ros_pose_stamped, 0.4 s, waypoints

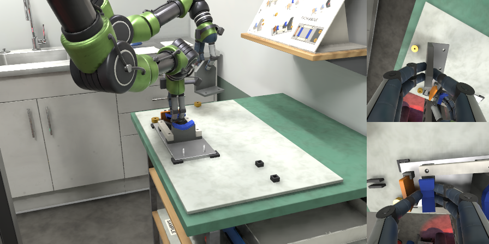R 433 262 64, 0 13 -99, 0 -99 -13, 18, tips 0 -18 145, 12 17 146, -12 17 147. L 587 396 182, -2 5 -100, 34 -94 -5, 4, tips 0 12 145, 12 -9 145, -12 -9 146. Base. Camera 149 -814 487, 26 89 -37, 96 -29 -3
right_pose: {position: {x: 0.4334, y: 0.2623, z: 0.0637}, orientation: {x: -0.998, y: 0.000, z: -0.001, w: 0.064}}
right_gripper: {position: 0.0181}
right_thumb: {thumb_x: 0.0000, thumb_y: -0.0180, thumb_z: 0.1447}
right_index: {index_x: 0.0115, index_y: 0.0174, index_z: 0.1464}
right_middle: {middle_x: -0.0115, middle_y: 0.0168, middle_z: 0.1466}
left_pose: {position: {x: 0.5873, y: 0.3964, z: 0.1823}, orientation: {x: -0.984, y: -0.174, z: 0.004, w: 0.026}}
left_gripper: {position: 0.0041}
left_thumb: {thumb_x: 0.0000, thumb_y: 0.0119, thumb_z: 0.1451}
left_index: {index_x: 0.0115, index_y: -0.0093, index_z: 0.1452}
left_middle: {middle_x: -0.0115, middle_y: -0.0095, middle_z: 0.1462}
base: {forward: 0.0000, left: 0.0000, turn_left: 0.000}

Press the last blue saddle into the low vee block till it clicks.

right_pose: {position: {x: 0.4323, y: 0.2597, z: 0.0568}, orientation: {x: -0.998, y: -0.009, z: -0.008, w: 0.058}}
right_gripper: {position: 0.0035}
right_thumb: {thumb_x: 0.0000, thumb_y: 0.0003, thumb_z: 0.1374}
right_index: {index_x: 0.0115, index_y: -0.0002, index_z: 0.1395}
right_middle: {middle_x: -0.0115, middle_y: -0.0019, middle_z: 0.1388}
left_pose: {position: {x: 0.5873, y: 0.3963, z: 0.1829}, orientation: {x: -0.984, y: -0.174, z: 0.004, w: 0.025}}
left_gripper: {position: 0.0000}
left_thumb: {thumb_x: 0.0000, thumb_y: -0.0053, thumb_z: 0.1369}
left_index: {index_x: 0.0115, index_y: 0.0068, index_z: 0.1372}
left_middle: {middle_x: -0.0115, middle_y: 0.0072, middle_z: 0.1385}
base: {forward: 0.0000, left: -0.0002, turn_left: 0.000}
